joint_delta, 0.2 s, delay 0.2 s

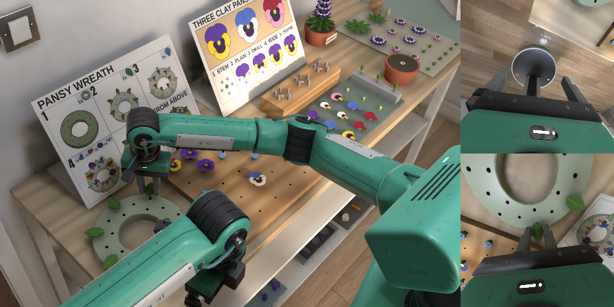R joints 65 28 -60 77 -116 100 105, 696 -202 64, 0 0 -100, 90 43 0, 25. L joints 93 21 -78 128 -80 99 -72, 359 22 232, -1 0 -100, 0 -100 0, 110. Torso joints 580. Base. Camera 144 382 1019, 34 -60 -72, -85 -53 4

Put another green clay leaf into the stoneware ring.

R499500500499499498499475 B500500500
